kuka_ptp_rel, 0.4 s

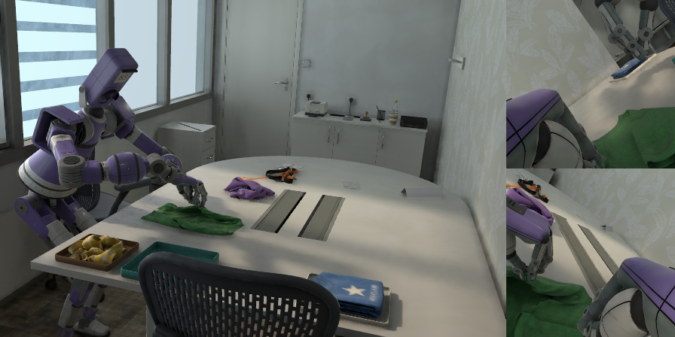R joints 101 50 -69 95 85 -44 -11, 608 -118 132, 16 18 -97, 62 74 24, 0, tips 13 49 122, 21 51 126, 3 51 125, -12 51 122. L joints 74 34 -64 111 -4 -57 62, 591 24 68, 48 -15 -86, -82 25 -51, 0, tips 12 -37 125, 19 -48 125, 4 -50 126, -13 -47 121. Torso joints 331. Base. Camera 1367 -1882 782, -27 93 -26, 96 29 6

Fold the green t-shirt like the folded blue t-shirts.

L: PTP_REL {A1 2.99, A2 1.84, A3 0.00, A4 0.13, A5 6.91, A6 1.49, A7 -3.56}
